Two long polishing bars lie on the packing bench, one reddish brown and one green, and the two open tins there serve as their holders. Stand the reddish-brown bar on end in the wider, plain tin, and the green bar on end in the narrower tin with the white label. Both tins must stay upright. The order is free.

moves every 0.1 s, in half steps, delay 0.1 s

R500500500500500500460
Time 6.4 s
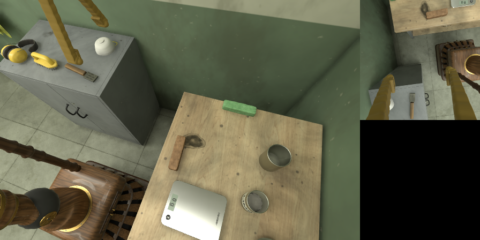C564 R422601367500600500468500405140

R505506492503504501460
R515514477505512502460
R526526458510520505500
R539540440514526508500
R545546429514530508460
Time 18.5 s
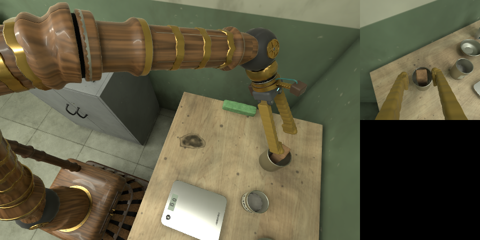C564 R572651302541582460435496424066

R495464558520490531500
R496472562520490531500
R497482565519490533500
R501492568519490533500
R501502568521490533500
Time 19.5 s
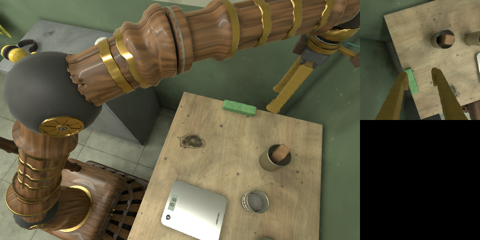C564 R570645337489599497455492411066

R499574552519492533500
R498584544519492533500
R497594531519492533500
R495596521518492530500
R494582511516494524500
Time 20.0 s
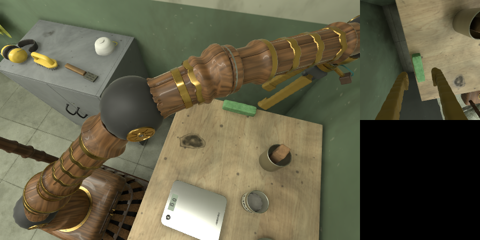C564 R570665351460591512465497406066

R493560505511496517500
R498532501505498509500
R500510500
hold
hold
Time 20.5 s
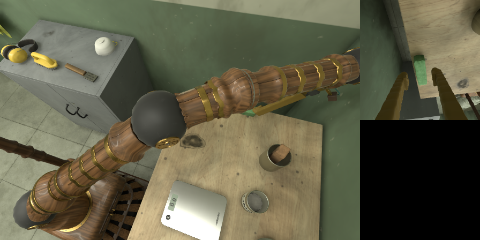C564 R568678353448584517469500405066

R494524500
R488548502
R484562502
R484566502500502500484
R486556503
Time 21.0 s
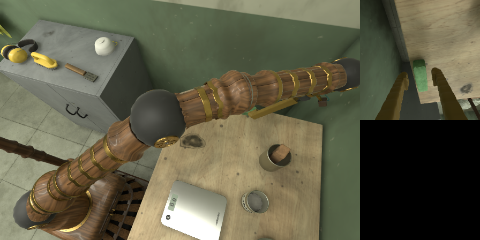C564 R566689353448584517469500405066

R491538504
R496516501
R498504501
hold
R500500500500500500460
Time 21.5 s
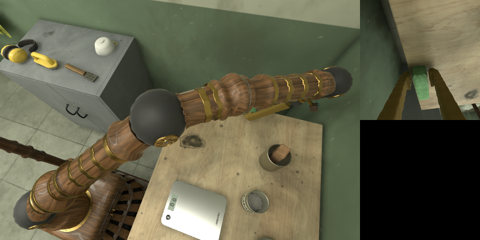C564 R564697354448584518468500405050

R500498500500500500460
R500498500500500500460
R500498500500500500460
hold
hold
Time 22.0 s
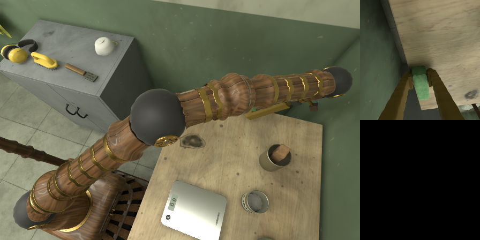C564 R564697354448584518468500405039

hold
hold
R498492501498500494500
R496480501494500485500
R494470502492500475500
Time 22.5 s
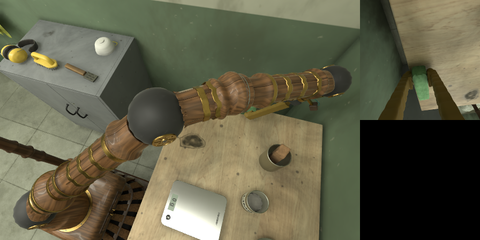C564 R564696354451585517468500405038

R493464503491500471500
R491460504488500468500
R488460502488500468500
R485462506490500468500
R482466505490500469500
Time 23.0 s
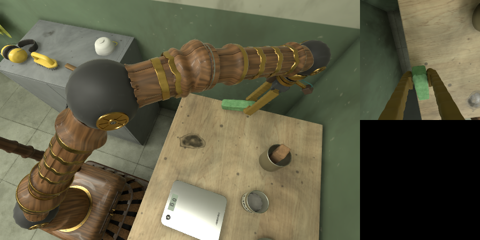C564 R561687355477597508468500405038

R481464505488500470500
R481460505488500470500
R479450508490500468500
R479438506490500468500
R477432507489500472500
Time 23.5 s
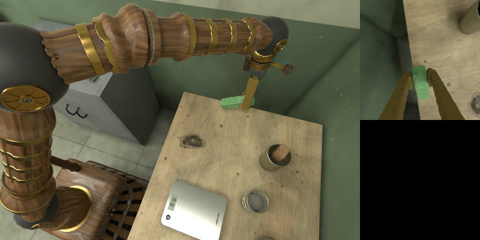C564 R556676356509600498468501405038

R479432508491500476500
R485448506493500483500
R493474505
hold
hold
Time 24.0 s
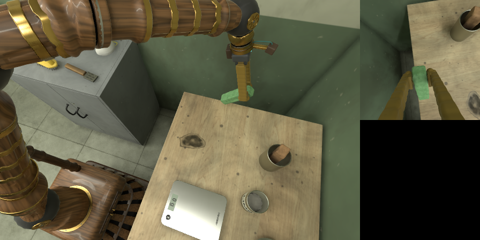C564 R553664358525597492468500405038

hold
R500476494499502496500
R500452483496504489500
R499436460492506486500
R499432432491506482500
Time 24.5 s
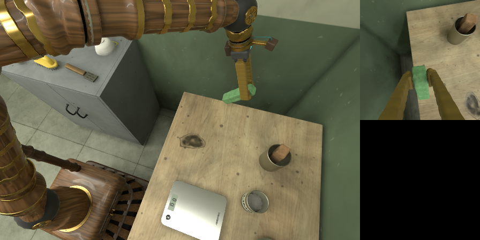C564 R553660356528595490466500406038

R499436415491506482500
R497450405492506484500
R496460396492506486500
R494464395492506486500
R494470395490506487500
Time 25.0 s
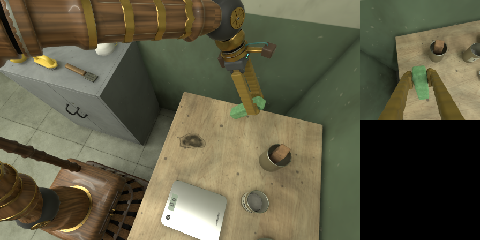C564 R553644329544588481461500408038

R496474394490506487500
R497480392493506488500
R499484391493506488500
R500486390493506488500
R500488390492506486500
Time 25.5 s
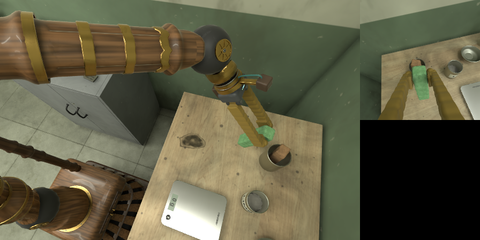C564 R552639300554580474457499410038

R500492390490506487500
R500498390490506487500
R498500389492506484500
R495502393491508482500
R495504410488508481500
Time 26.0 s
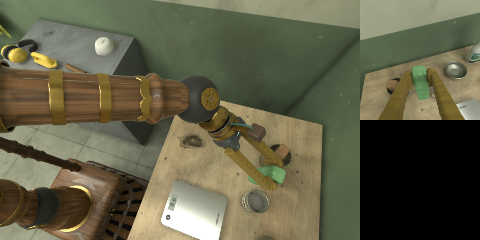C564 R552638269564569466453500412038

R497506431488508481500
R497506458492508486500
R497506482495506491500
R500504496496504495500
hold
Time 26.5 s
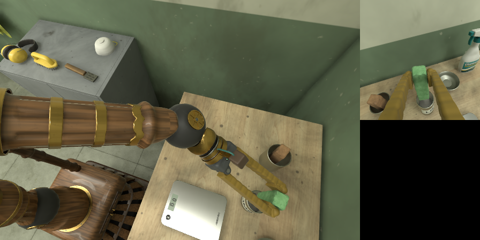C564 R552640256570557457448500415038

R500498500
hold
hold
hold
R496510500499498498500
R494524500
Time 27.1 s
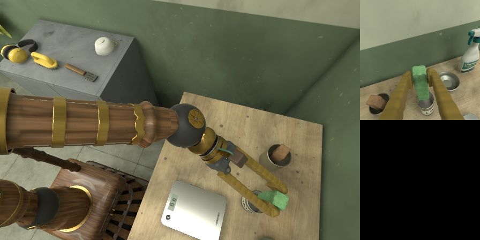C564 R552640256570557457448500415038

R494536500
R496544500498500501500
R497556499
R498566501
R498566501
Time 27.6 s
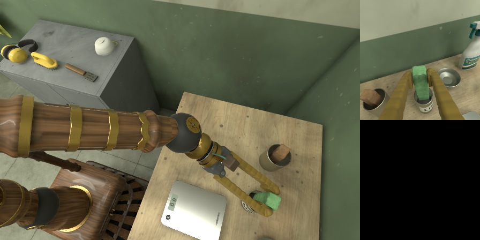C564 R551651256571556457448500414038

R498558501
R498548501
R501538502
R500532500
R498526501500500500523
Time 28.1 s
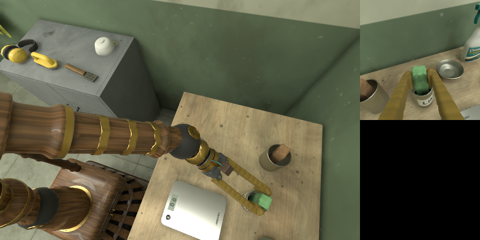C564 R551665256571555457448500414038

R498514501
R499508498
hold
hold
hold
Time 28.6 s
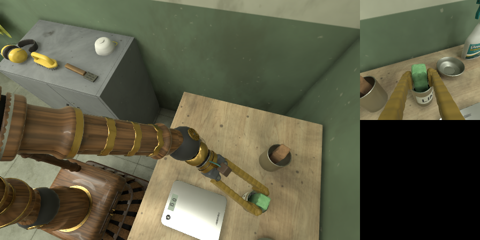C564 R551670256571555457448500414043

hold
hold
hold
hold
hold
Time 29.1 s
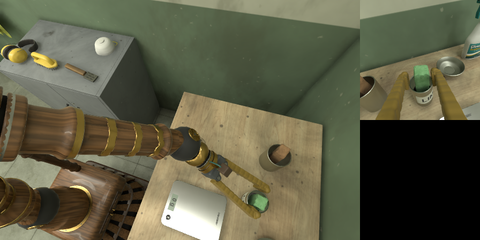C564 R551670256571556457448500414062

hold
hold
hold
R493480505500500500514
R486458508
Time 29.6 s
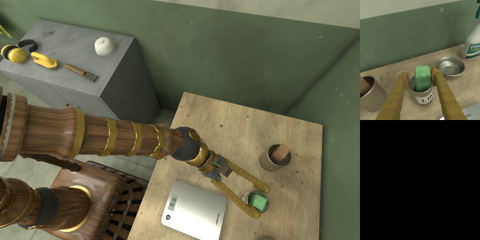C564 R551670256571556457448500414062

R477436513
R472424517
R468416517
R470418516
R475432514
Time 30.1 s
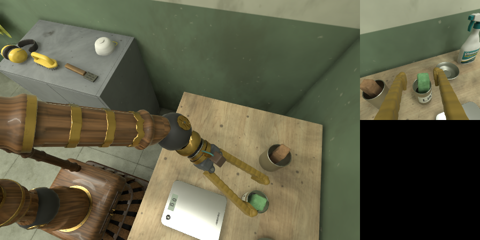C564 R544652260571555457448500414076

R483452511
R491474504
R498492501
hold
hold
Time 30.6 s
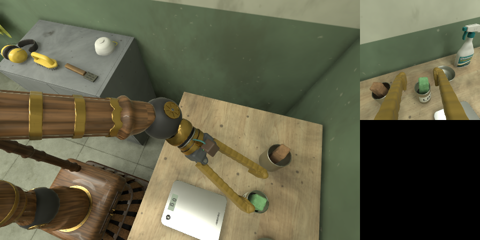C564 R540641262571556457448500414076

hold
hold
hold
hold
hold
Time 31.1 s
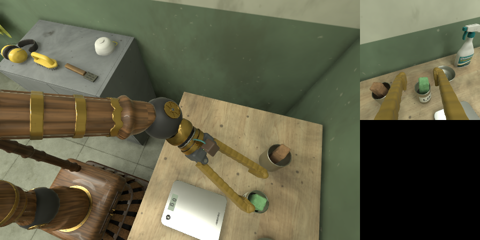C564 R540641262571556457448500414076

hold
hold
hold
hold
hold
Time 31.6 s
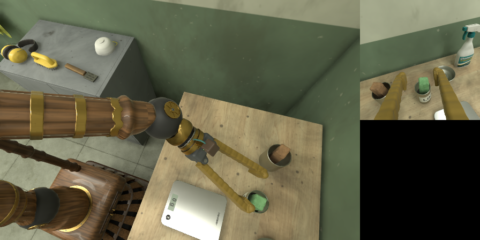C564 R540641262571556457448500414076

hold
hold
hold
hold
hold
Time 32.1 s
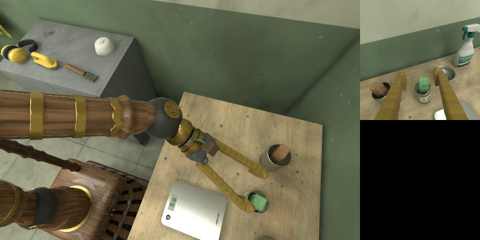C564 R540641262571556457448500414076

done
